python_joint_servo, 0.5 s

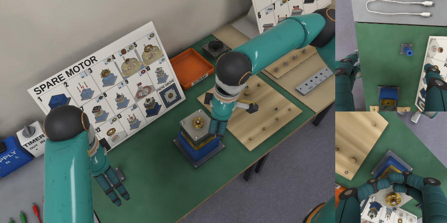R joints 124 58 -68 108 102 -94 -39, 479 -73 128, 9 6 -99, -47 89 1, 0, tips 0 -9 129, 12 4 128, -12 10 131. L joints 132 64 -82 73 -73 101 25, 596 225 172, 0 0 -100, 97 -25 0, 126, tips 0 76 146, 12 -74 147, -12 -74 147. Torso joints 356. Base. Camera 277 262 778, 44 -36 -82, -75 -65 -11
right.servo_j([2.164, 1.013, -1.183, 1.882, 1.775, -1.646, -0.673])
right.gripper.move(0.000)
right.move_thumb(0.000, -0.009, 0.129)
right.move_index(0.012, 0.004, 0.128)
right.move_middle(-0.012, 0.010, 0.131)
left.servo_j([2.300, 1.115, -1.427, 1.282, -1.279, 1.763, 0.440])
left.gripper.move(0.126)
left.move_thumb(0.000, 0.076, 0.146)
left.move_index(0.012, -0.074, 0.147)
left.move_middle(-0.012, -0.074, 0.147)
torso.move(0.356)
base.move(0.000, 0.000, 0.000)

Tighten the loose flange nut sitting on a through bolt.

right.servo_j([2.193, 1.013, -1.227, 1.881, 1.788, -1.614, -0.150])
left.servo_j([2.296, 1.114, -1.428, 1.284, -1.279, 1.760, 0.441])
torso.move(0.357)
